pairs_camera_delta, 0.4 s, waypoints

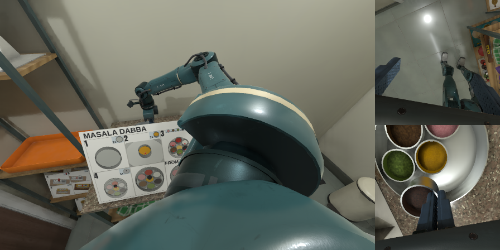R -196 -3 735, -1 73 69, -19 -68 71, 4. L -508 278 -39, 0 73 68, 41 -62 67, 110. Base. Head -66 43. Camera 1440, 0 -73 -68

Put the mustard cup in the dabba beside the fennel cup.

R: position x=+1 y=+5 z=+3 rotation rx=-0.5 ry=+0.6 rz=-0.5 grip=-3 | L: position x=+0 y=+0 z=+0 | base forward=+0 left=+0 turn_left=+0.0 | head pan=+0.2 tilt=+0.0
